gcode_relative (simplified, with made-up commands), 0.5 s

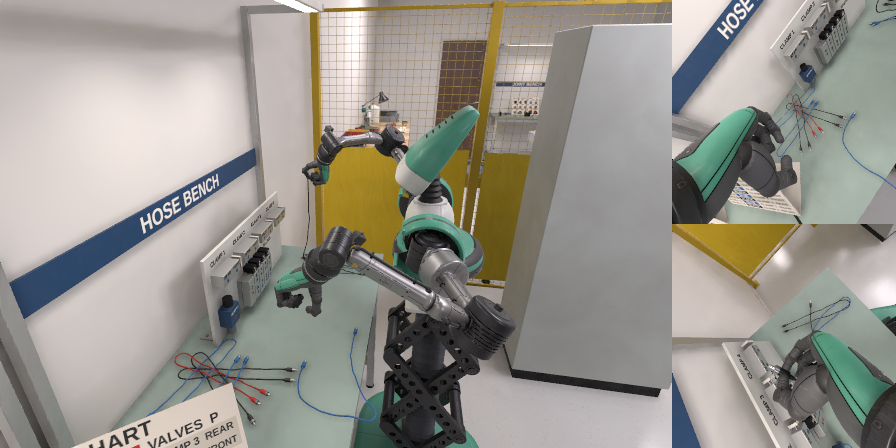R 478 -231 465, 88 -13 -46, -46 -55 -70, 0, tips 18 36 105, 19 56 108, 7 45 63, -10 43 56, -22 42 51. L 290 482 380, 0 0 -100, -91 42 0, 10, tips 17 -29 107, 18 -65 108, 6 -44 74, -10 -40 66, -21 -39 60. Base. Camera 81 1137 886, 18 -90 -40, -98 -20 -1

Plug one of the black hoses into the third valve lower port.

T1 G91 G1 X-27.2 Y65.2 Z80.7 A-0.4 B-0.6 C26.1 S0.0
T2 G91 G1 X0.0 Y0.0 Z0.0 A0.0 B0.0 C0.0 S9.7
